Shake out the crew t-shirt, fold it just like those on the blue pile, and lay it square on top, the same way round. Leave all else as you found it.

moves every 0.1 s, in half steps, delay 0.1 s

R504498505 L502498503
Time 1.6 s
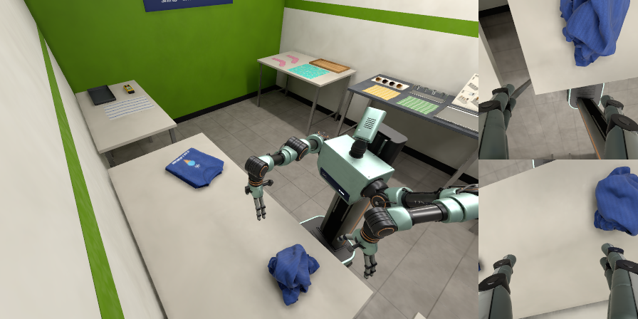C542 R516707403500600500540500408126t500425646i512574647m488574647e568670460 L610712347500600500460500592126t500575645i512426647m488426647e688641357

E491500
E468500
E434500
E400500
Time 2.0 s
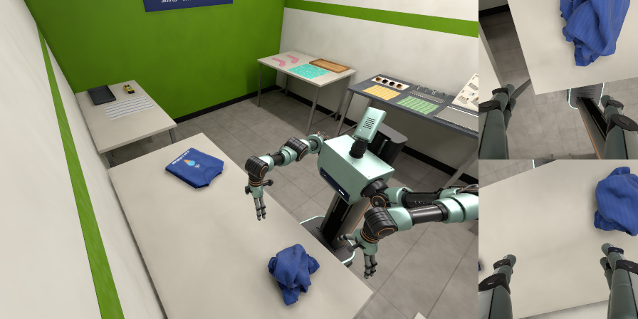C542 R516707403500600500540500408126t500425646i512574647m488574647e568671459 L610712347500600500460500592126t500575645i512426647m488426647e688641357

E373501
E359501
E361501
E377501
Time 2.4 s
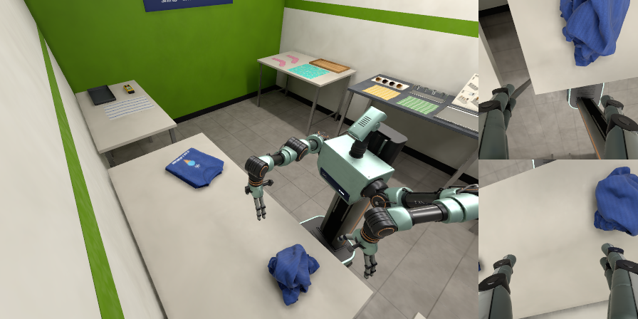C542 R516707403500600500540500408126t500425646i512574647m488574647e568671459 L610712347500600500460500592126t500575645i512426647m488426647e688641357

E407500
E443500
hold
hold
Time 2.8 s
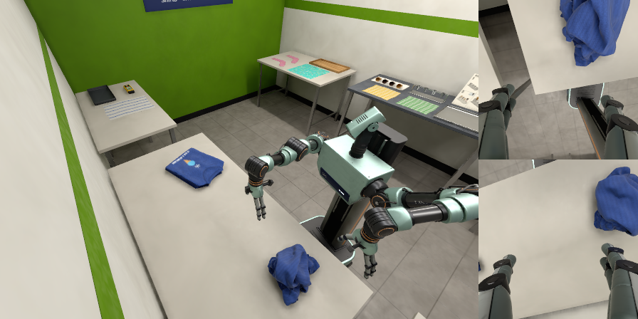C542 R516707403500600500540500408126t500425646i512574647m488574647e568671459 L610712347500600500460500592126t500575645i512426647m488426647e688641357

hold
hold
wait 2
B501499501
B508494508
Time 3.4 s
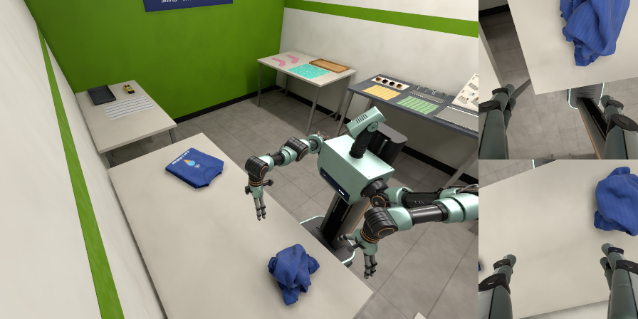C542 R516707403500600500540500408126t500425646i512574647m488574647e568671459 L610712347500600500460500592126t500575645i512426647m488426647e688641357

B519485520
B532475534
B542468544
R492504506 B547465549
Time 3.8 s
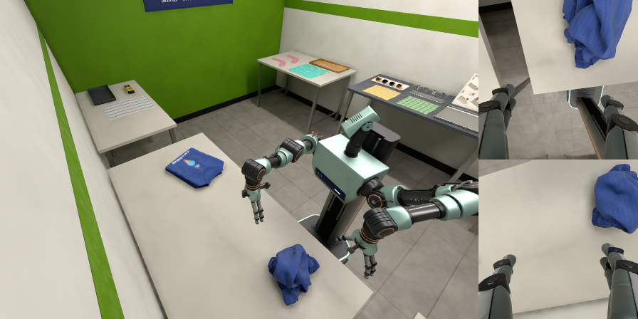C542 R508706395500600500547500412126t500425646i512574647m488574647e555671455 L607712347500600500453500588126t500575645i512426647m488426647e683640364

B547465549
B542468544
B534474537
B523483525
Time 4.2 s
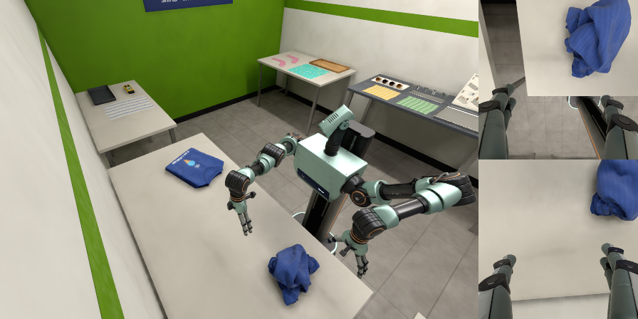C542 R497707383500600500557500418126t500425646i512574647m488574647e540671449 L601712346500600500443500582126t500575645i512426647m488426647e677641371

hold
hold
hold
hold
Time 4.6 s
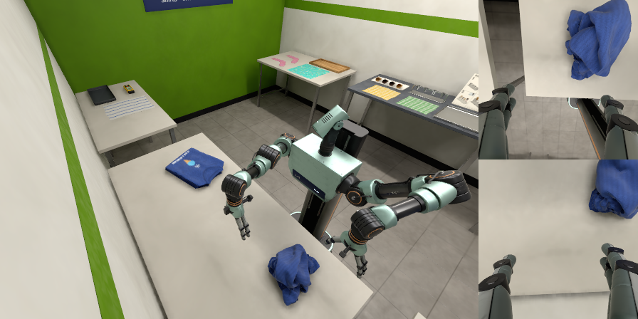C542 R496707379500600500559500420126t500425646i512574647m488574647e534670446 L600712345500600500441500580126t500575645i512426647m488426647e674641373

L496498501
hold
hold
hold
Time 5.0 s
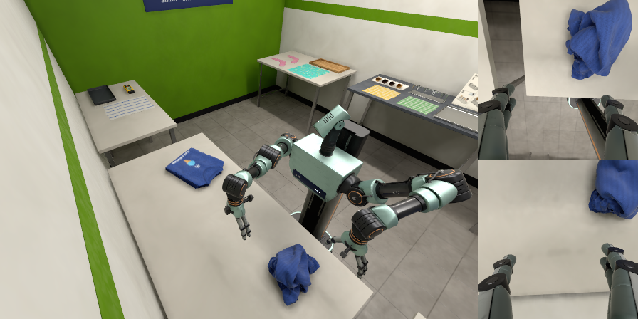C542 R495707379500600500559500420126t500425646i512574647m488574647e534671446 L600712345500600500441500581126t500575645i512426647m488426647e674640374

hold
hold
hold
R499498506 L499496504
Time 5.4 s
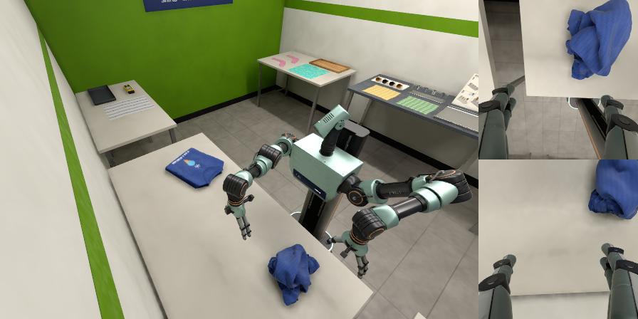C542 R496707379500600500559500420126t500425646i512574647m488574647e534671446 L600712345500600500441500581126t500575645i512426647m488426647e674641373

R501492506e498496500 L500490502e496490499
R503482505e500482500 L502480502e496482497
R503470505e500472500 L502472502e496472497
R503464505e498468500 L501464504e496464497
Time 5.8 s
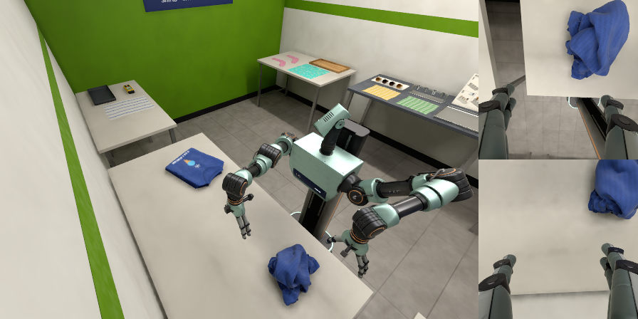C542 R496704379500600500559500420126t500425646i512574647m488574647e534669446 L600709345500600500441500580126t500575645i512426647m488426647e674639374

R501458506e498464500 L501456504e496456499
R501450506e496466497 L499448504e495452503
R501444506e494472497 L502442502e495448505
R501446504e496466497 L502446502e495450503
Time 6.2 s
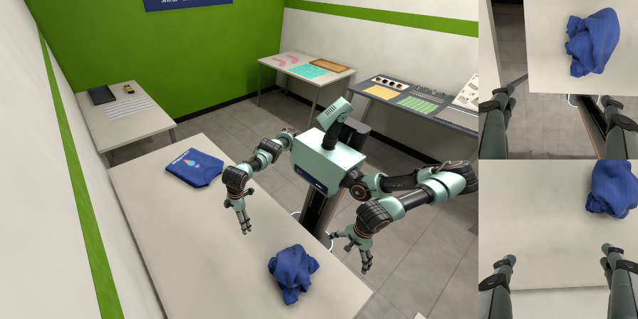C542 R496695379500600500559500420126t500425646i512574647m488574647e533662445 L600700345500600500441500580126t500575645i512426647m488426647e674630374

R501448504e498456500 L502446502e496450501
R501450504e500452500 L501448504e496450499
R501450504e500452500 L501450504e496450499
R501450506e500454500 L499450504e494450501
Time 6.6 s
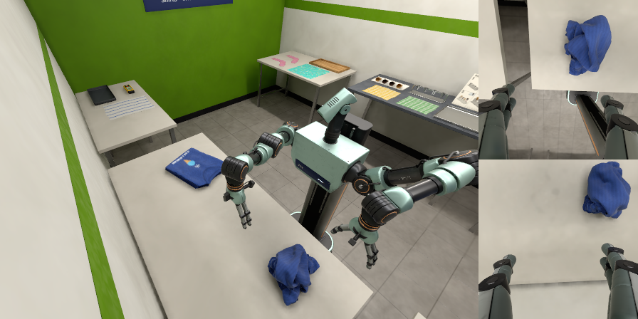C542 R496683379500600500559500420126t500425646i512574647m488574647e533651445 L600688345500600500441500580126t500575645i512426647m488426647e674618374

R501450506e500454500 L500448502e494450501
R501450504e500454500 L500450502e496452499
R503450505e500454500 L501450504e496452499
R503450505e500454500 L501450504e496452499
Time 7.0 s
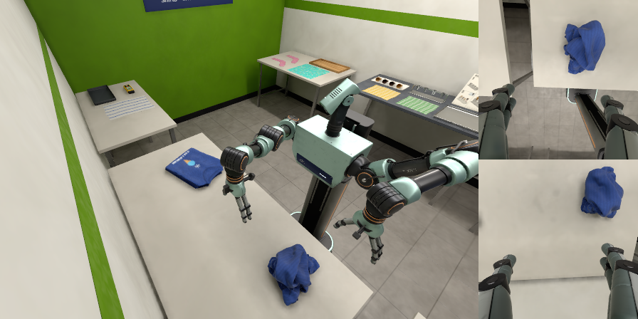C542 R496674379500600500559500420126t500425646i512574647m488574647e533643445 L600680345500600500441500580126t500575645i512426647m488426647e673610375

R501450504e500452500 L501448504e496450501
R501450506e500454500 L502450502e496452499
R501450506e500452500 L502450502e496452499
R501450506e500452500 L502448502e496450499
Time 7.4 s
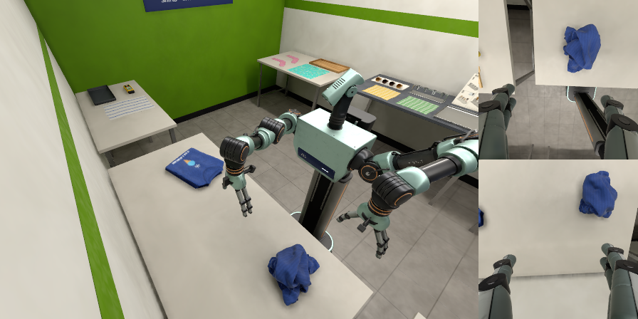C542 R496664379500600500559500420126t500425646i512574647m488574647e533633445 L600670345500600500441500581126t500575645i512426647m488426647e674600375

R501452504e500454500 L501450504e496452499
R501452504e500452500 L501450504e496450499
R503450507e500452500 L501450504e496450499
R503448507e500454500 L499448504e494450501
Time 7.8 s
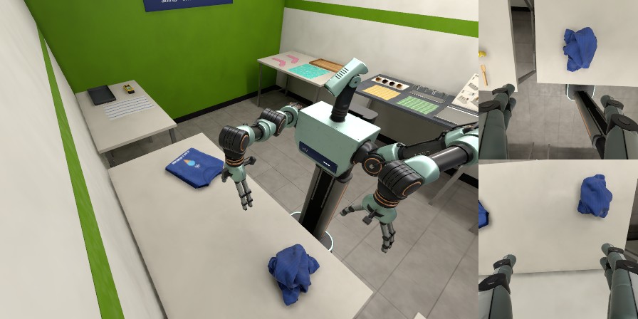C542 R496653379500600500559500420126t500425646i512574647m488574647e533621445 L600658345500600500441500581126t500575645i512426647m488426647e674588374

R501448504e500454500 L499450504e494450501
R501452504e500454500 L501452504e496452499
R501452506e500452500 L502450502e496452497
R503452507e500452500 L502448502e496452499
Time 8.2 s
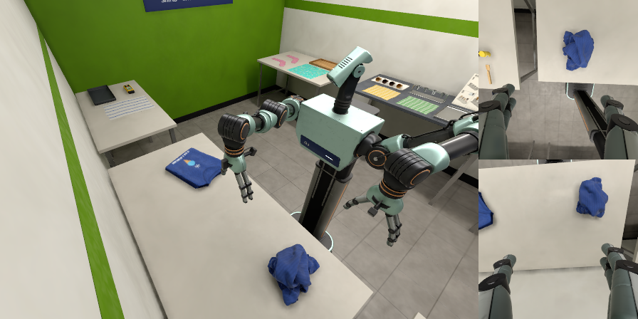C542 R496645379500600500559500420126t500425646i512574647m488574647e533613445 L600650345500600500441500581126t500575645i512426647m488426647e673580374

R503452507e500454500 L501450504e496452499
R503454507e500452500 L501454504e496454497
R501460506e504444503 L501460504e497456493
R501470506e504450503 L501470504e497466493
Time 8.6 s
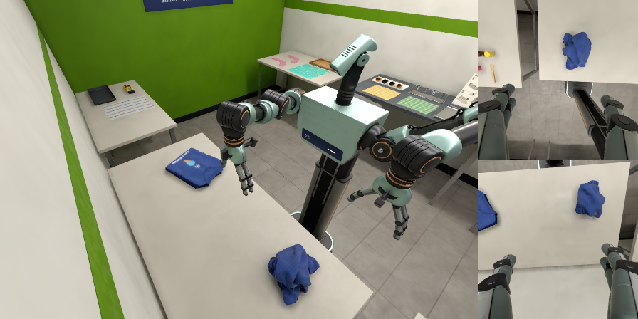C542 R496635379500600500559500420126t500425646i512574647m488574647e533603445 L600640345500600500441500580126t500575645i512426647m488426647e674571374

R503478507e502470502 L501478504e497476495
R503488507e500492500 Le496488499
hold
hold
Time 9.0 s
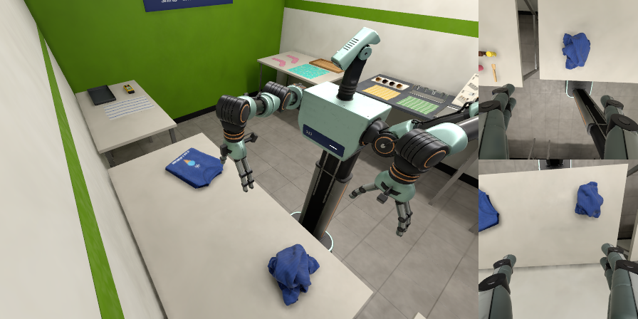C542 R496632379500600500559500420126t500425646i512574647m488574647e534596446 L600637345500600500441500581126t500575645i512426647m488426647e674566373

hold
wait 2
R497502507498500498500
R488510510497500495500
R475520513495500493500
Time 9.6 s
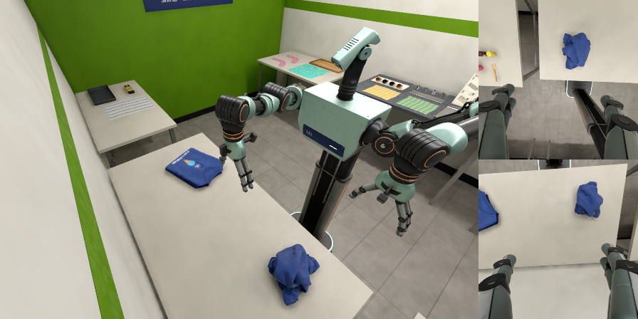C542 R494633379502600499559499420126t500425646i512574647m488574647e532598446 L600637345500600500441500581126t500575645i512426647m488426647e674566373

R464528516493500493500 L499496504
R453540521492500488500 L499496504
R444548526490502488500e453544511
R435560532489504486500e444558516
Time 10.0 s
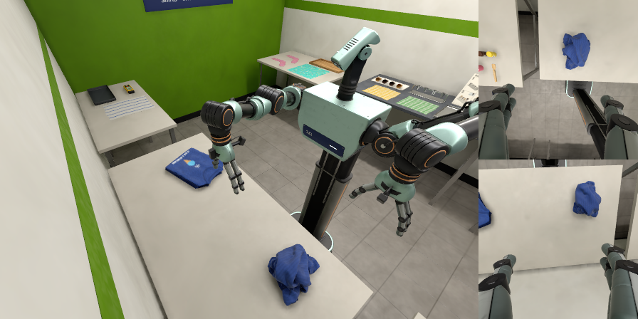C542 R487639381508600495559491420126t500425646i512574647m488574647e528600448 L600637345500600500441500581126t500575645i512426647m488426647e674566374

R427572539489504486500e442564523
R419582550487504485500e441568531
R415592561486506487500e440576537
R410602574486508487500e441580550
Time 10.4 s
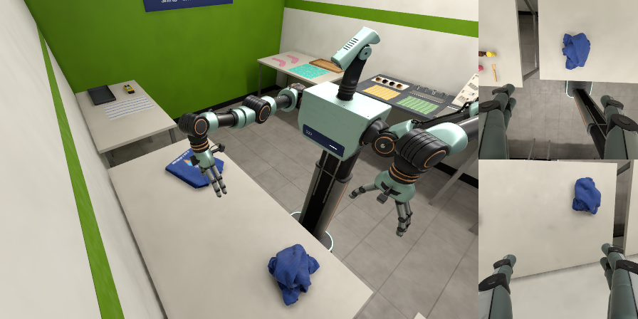C542 R471654389518597486555479419126t500425646i512574647m488574647e516612452 L600637345500600500441500581126t500575645i512426647m488426647e674566373

R410612588486508489500
R411616601487508491500
R416626618489510494500
R422624631492512498500
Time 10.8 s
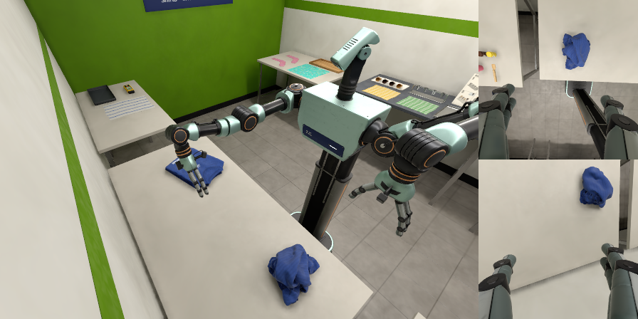C542 R450681409524594475547466419126t500425646i512574647m488574647e503635467 L600637345500600500441500581126t500575645i512426647m488426647e674566373

R428630649494510501500
R435622658497510504500
R445618671499508506500
R458604673502506509500
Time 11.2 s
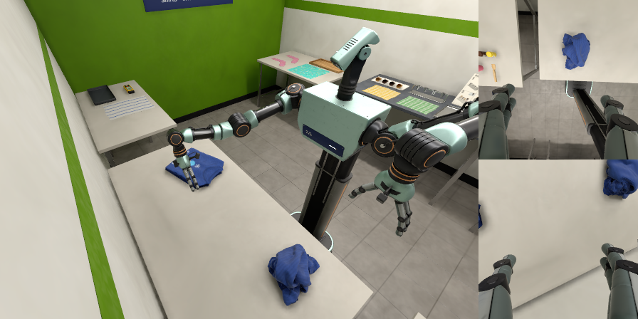C542 R438704437522593472542465416126t500425646i512574647m488574647e499650482 L600637345500600500441500581126t500575645i512426647m488426647e674566373

R469594679506504511500
R477582681508502512500
R486568679510500512500
R491552671512498512500
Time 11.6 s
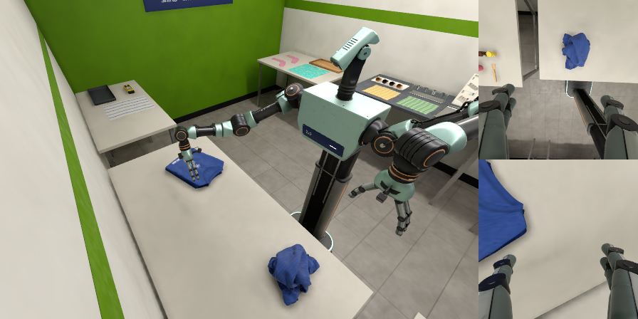C542 R431723473514596475543471414126t500425646i512574647m488574647e500665504 L600637346500600500441500581126t500575645i512426647m488426647e674566373

R499540663516494513500
R502526645516492513500
R507516634514492511500
R507506622515490509500
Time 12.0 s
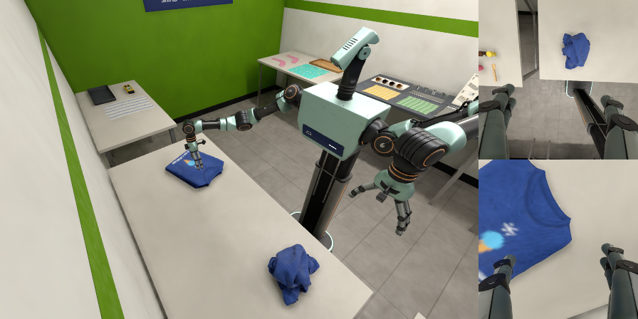C542 R430731505506599485549484414126t500425646i512574647m488574647e505671525 L600637346500600500441500580126t500575645i512426647m488426647e674566373

R510500604513490507500
R509496589513490507500
R510494575511490506500
R509492559509490506500
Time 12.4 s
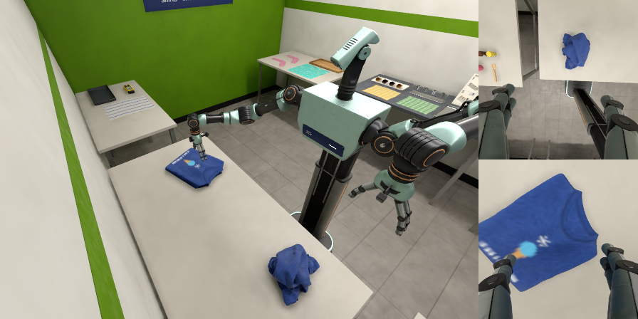C542 R432731528502600495556495417126t500425646i512574647m488574647e510670542 L600637346500600500441500580126t500575645i512426647m488426647e674566373

R508492544507492503500
R506492532508494502500
R504494519
hold
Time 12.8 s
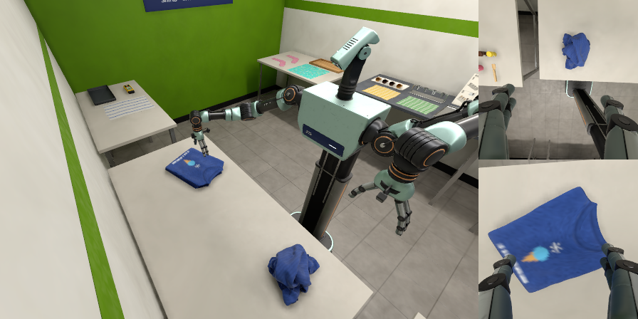C542 R433730535500600500560500420126t500425646i512574647m488574647e512669546 L600637346500600500441500580126t500575645i512426647m488426647e674565373

hold
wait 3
R504496499
R506494499
hold
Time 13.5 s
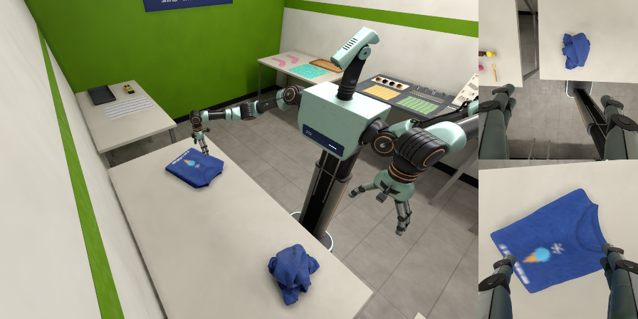C542 R433730535501600500559500420126t500425646i512574647m488574647e512668547 L600637346500600500441500581126t500575645i512426647m488426647e674566373

hold
hold
E496503
E482512
R502498500 E467523
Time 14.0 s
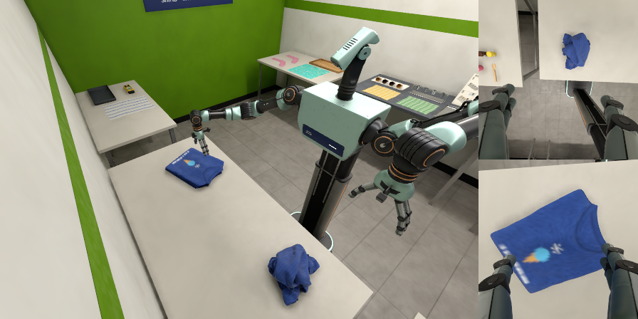C542 R433730535501600500559500420126t500425646i512574647m488574647e512668547 L600637346500600500441500581126t500575645i512426647m488426647e674566373

E462526
hold
hold
hold
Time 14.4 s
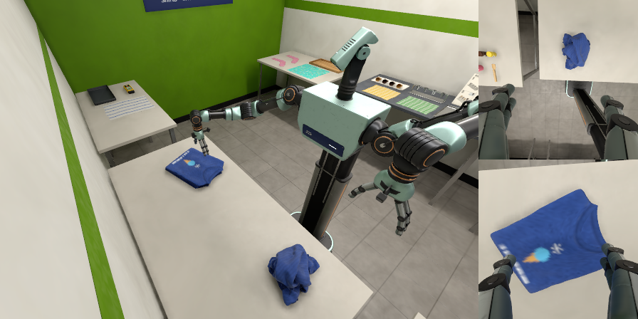C542 R433730535501600500559500420126t500425646i512574647m488574647e512668547 L600637346500600500441500581126t500575645i512426647m488426647e674566373

hold
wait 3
E505500
E525501
E556503
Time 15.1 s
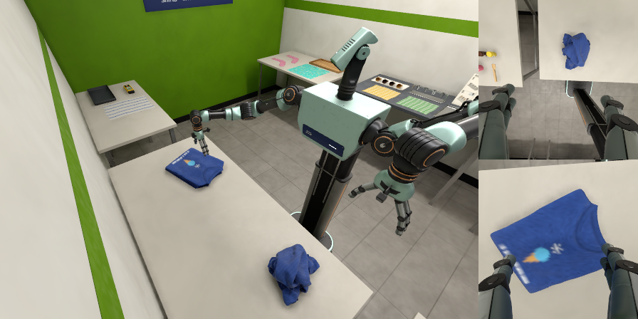C542 R433730535501600500559500420126t500425646i512574647m488574647e512668547 L600637346500600500441500581126t500575645i512426647m488426647e674565373

E591505
E620507
E634508
E631508
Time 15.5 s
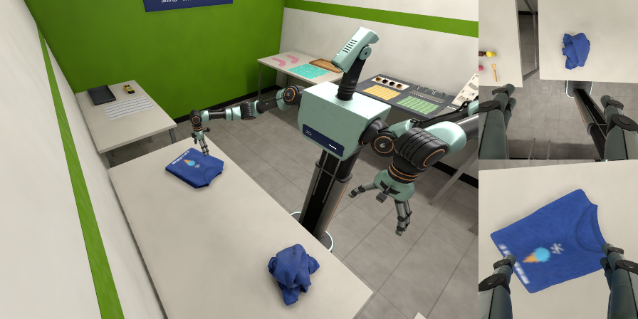C542 R433730535501600500559500420126t500425646i512574647m488574647e512668547 L600637346500600500441500581126t500575645i512426647m488426647e674565373

E610507
E576504
hold
hold
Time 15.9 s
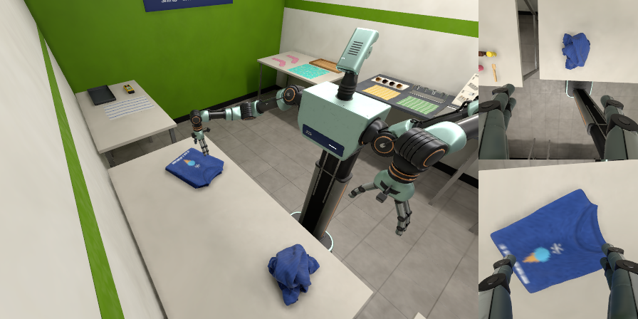C542 R433730535501600500559500420126t500425646i512574647m488574647e512668547 L600637346500600500441500581126t500575645i512426647m488426647e674565373

hold
hold
hold
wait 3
L497502500500498503500
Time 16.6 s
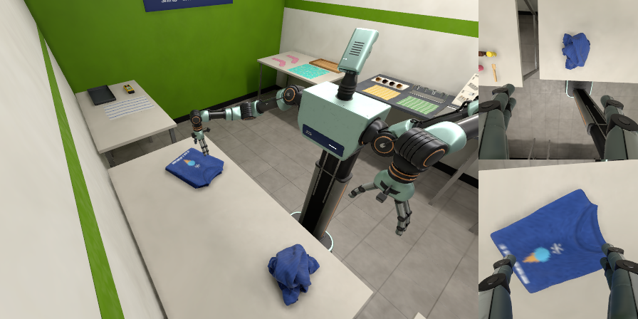C542 R433730535501600500559500420126t500425646i512574647m488574647e512668547 L600637346500600500441500580126t500575645i512426647m488426647e674565373

L489504499501496507500
L480508498502494512500
L469510497503490516500
R503498500 L459514494505486522500
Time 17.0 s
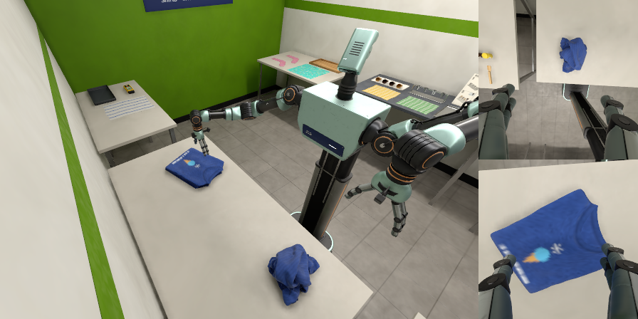C542 R433730535501600500559500420126t500425646i512574647m488574647e512668547 L595638345493600501437495578126t500575645i512426647m488426647e673566372

L451514493506482526500
L442514492507480531500
L436512490509476534500
L432510488512472537500
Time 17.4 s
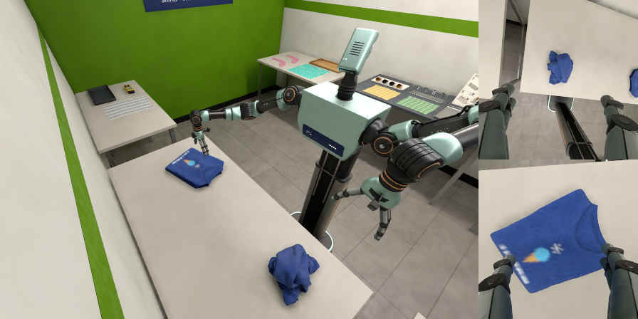C542 R433730535501600500559500420126t500425646i512574647m488574647e512668547 L583641344473596504430478568126t500575645i512426647m488426647e672569368

L426506485514468540500
L424502482517466543500
L423496478518464545500
L426492472522460546500
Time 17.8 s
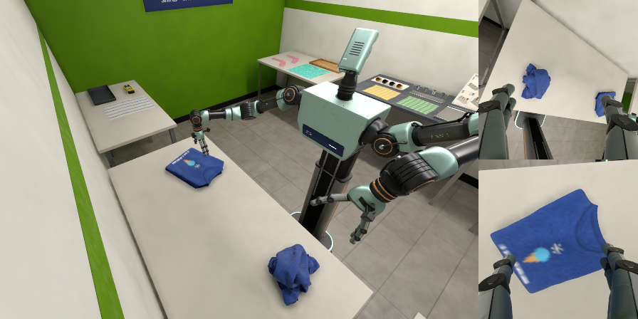C542 R433730535501600500559500420126t500425646i512574647m488574647e512668547 L566642340446584505427450546126t500575645i512426647m488426647e671573363

L430488464523456548500
L436484459526454548500
L444480453527454550500
L453478445530454550500
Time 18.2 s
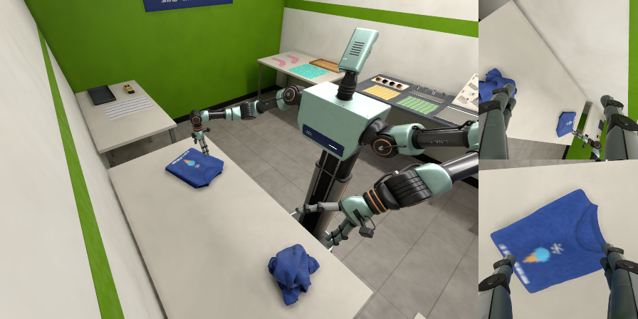C542 R433730535501600500559500420126t500425646i512574647m488574647e512668547 L553639333424565499436426517126t500575645i512426647m488426647e670577358

L464478439530454550500
L476478435531452547500
L488480435529454546500
L499482432529456546500
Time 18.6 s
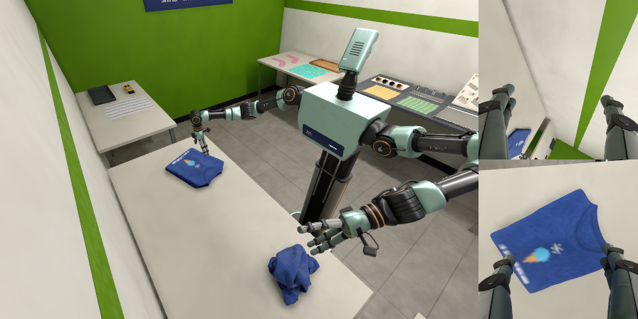C542 R433730535501600500559500420126t500425646i512574647m488574647e512668547 L545634318409536480469408478126t500575645i512426647m488426647e670586352

L509486431528456544500
L518490434526460541500
L528494436523462538500
L532496441519464536500
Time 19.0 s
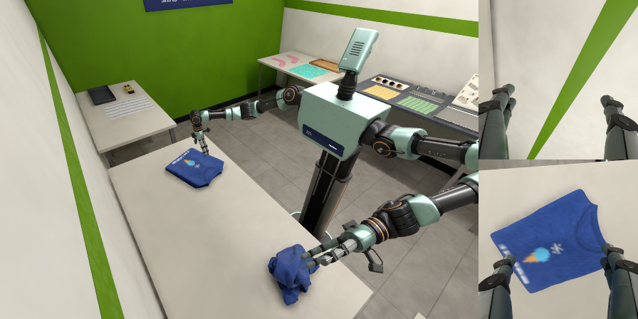C542 R433730535501600500559500420126t500425646i512574647m488574647e512668547 L546632305409517461501409458126t500575645i512426647m488426647e670591349

L534496447516466533500
L536500453515470529500
L535500461513476526500
L535502467510478522500
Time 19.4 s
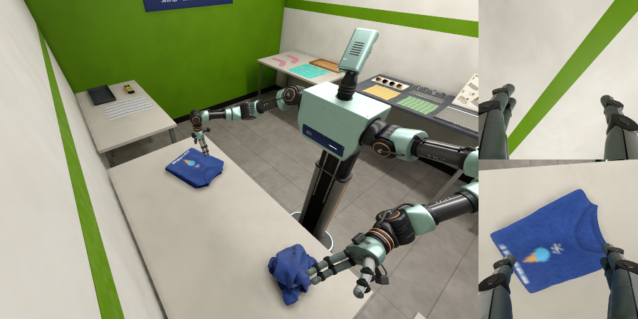C542 R433730535501600500559500420126t500425646i512574647m488574647e512668547 L553632294418503443531419451126t500575645i512426647m488426647e671597347

L530502473508482517500
L523500481507486512500
L517500489505490509500
L510498497
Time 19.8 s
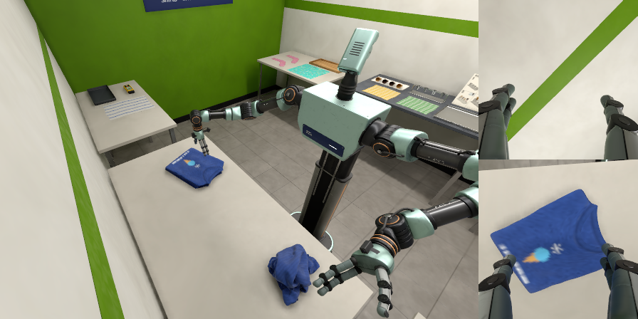C542 R433730535500600500559500420126t500425646i512574647m488574647e512668547 L558632288425498433546426451126t500575645i512426647m488426647e672600346

L506498501
hold
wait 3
L507496502
hold
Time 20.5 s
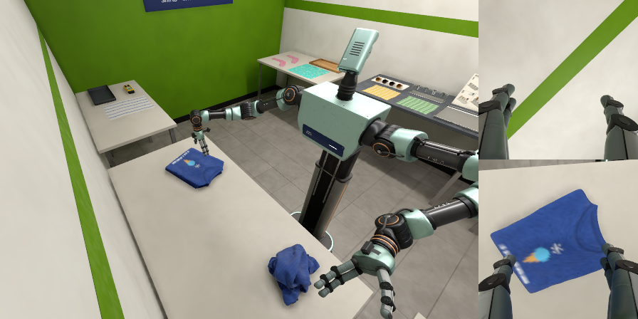C542 R433730535501600500559500420126t500425646i512574647m488574647e512668547 L558632288426498433547427451126t500575645i512426647m488426647e672601346

hold
L505498503
hold
hold
